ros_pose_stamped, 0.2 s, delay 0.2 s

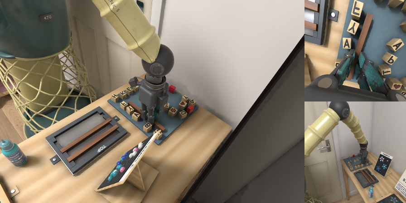R 780 -19 31, 0 0 -100, 9 100 0, 13. Camera 1003 -379 536, -37 60 -71, 79 61 10
pose: {position: {x: 0.7796, y: -0.0186, z: 0.0310}, orientation: {x: 0.046, y: 0.999, z: -0.001, w: 0.001}}
gripper: {position: 0.0132}

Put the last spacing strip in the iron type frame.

pose: {position: {x: 0.7785, y: -0.0187, z: 0.0608}, orientation: {x: 0.035, y: 0.999, z: 0.001, w: -0.001}}
gripper: {position: 0.0079}
